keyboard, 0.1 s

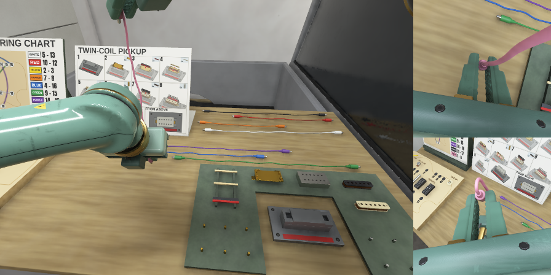R -116 18 327, -56 50 66, 76 0 65, 10. L -130 305 348, 0 82 58, 100 0 0, 10. Base. Head -30 36. Camera 420, 0 59 81, 100 0 0

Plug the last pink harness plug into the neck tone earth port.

R> x10 L> a11 r2 w1 q1 x10
